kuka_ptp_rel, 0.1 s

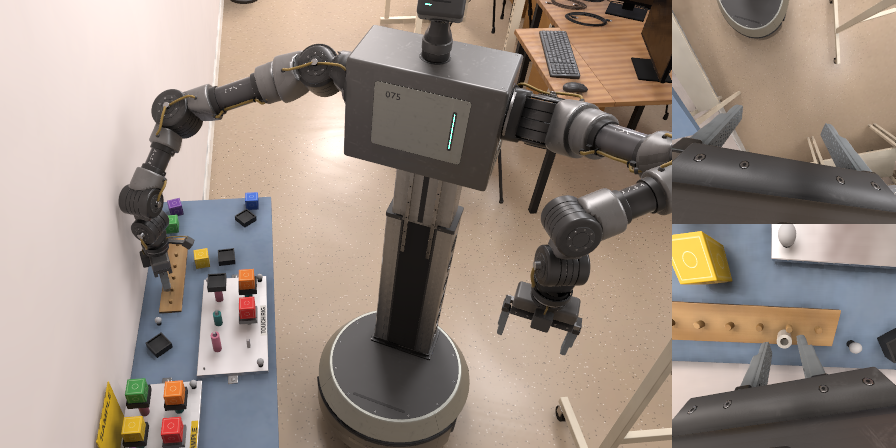R joints 47 65 -81 71 -55 -6 139, 400 -589 49, 0 0 -100, 72 69 1, 36. L joints 121 48 -125 117 -71 13 155, 464 351 371, 0 0 -100, 0 100 0, 110. Torso joints 930. Base. Camera 1271 253 1359, -67 -26 -70, -38 93 2

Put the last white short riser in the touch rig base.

R: PTP_REL {A1 -0.40, A2 -0.91, A3 -0.18, A4 -1.30, A5 0.41, A6 -0.05, A7 -0.36}
